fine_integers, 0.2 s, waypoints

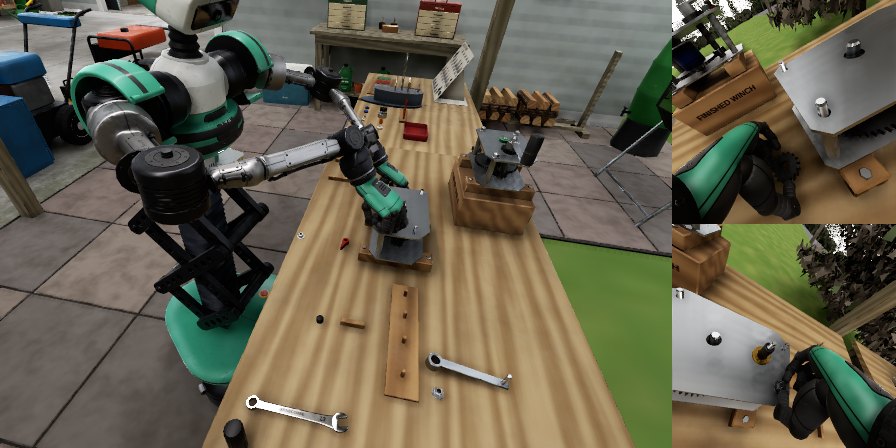R 576 -82 961, 0 0 -100, 99 -13 0, 3, tips 17 34 106, 19 61 109, 6 44 70, -10 42 63, -22 40 57. L 552 166 859, 3 -20 -98, -99 -17 0, 30, tips 16 -15 108, 16 -79 108, 6 -43 75, -10 -40 66, -21 -39 60. Base. Camera 663 -687 1447, -24 74 -62, 93 35 5
57617,-8222,96080,23641,20653,22,313,1660,3442,10612,1887,6086,10892,635,4425,7050,-963,4197,6289,-2184,4030,5652,55239,16635,85871,22957,-19316,2352,3047,1584,-1546,10776,1611,-7850,10792,635,-4336,7460,-978,-4026,6648,-2122,-3908,6016,0,0,0

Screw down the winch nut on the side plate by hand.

57504,-8115,96077,23633,20672,8,635,1911,3091,10662,1751,6286,10843,633,4425,7016,-963,4196,6255,-2169,4032,5628,55217,16663,85886,22957,-19317,2360,3064,1588,-1524,10782,1605,-7864,10795,633,-4338,7470,-987,-4004,6608,-2072,-3936,5981,8,3,2
